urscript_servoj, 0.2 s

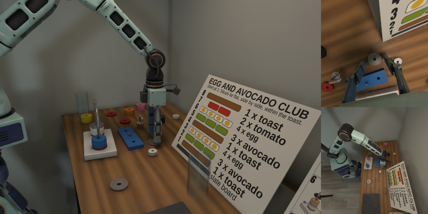R joints 24 44 -9 94 9 44 -8, 487 -269 45, -1 1 -100, -49 -87 0, 68. Torso joints 405. Base. Camera -108 -864 452, 68 65 -34, 69 -73 1
servoj([0.4169, 0.7606, -0.1593, 1.6394, 0.1562, 0.7670, -0.1404])
rq_move(129)
set_torso([0.405])
set_base([0.000, 0.000, 0.0000])

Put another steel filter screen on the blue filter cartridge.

servoj([0.4214, 0.7918, -0.1539, 1.6385, 0.1612, 0.7353, -0.1442])
